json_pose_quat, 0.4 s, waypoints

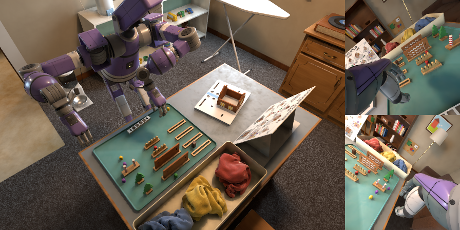R 464 -450 1055, 0 0 -100, 100 9 0, 32, tips 15 23 124, 21 70 126, 4 70 125, -13 71 122. L 447 -72 944, 0 2 -100, -99 -14 0, 40, tips 15 -19 125, 24 -74 125, 6 -75 125, -10 -40 66. Base. Camera 1111 -478 1816, -52 40 -76, 61 79 -1
{"right": {"position": [0.464, -0.450, 1.055], "rotation": [0.001, 0.673, 0.740, -0.002], "gripper": 0.032, "thumb": [0.015, 0.023, 0.124], "index": [0.021, 0.070, 0.126], "middle": [0.004, 0.070, 0.125], "ring": [-0.013, 0.071, 0.122]}, "left": {"position": [0.447, -0.072, 0.944], "rotation": [0.005, -0.756, 0.654, 0.008], "gripper": 0.040, "thumb": [0.015, -0.019, 0.125], "index": [0.024, -0.074, 0.125], "middle": [0.006, -0.075, 0.125], "ring": [-0.010, -0.040, 0.066]}, "base": [0.000, 0.000, 0.000]}

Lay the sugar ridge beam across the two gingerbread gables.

{"right": {"position": [0.464, -0.449, 1.054]}, "left": {"position": [0.408, -0.131, 0.916], "rotation": [0.011, -0.756, 0.654, 0.011], "gripper": 0.030, "thumb": [0.015, -0.025, 0.124], "index": [0.024, -0.072, 0.125], "middle": [0.006, -0.071, 0.125], "ring": [-0.010, -0.040, 0.065]}}
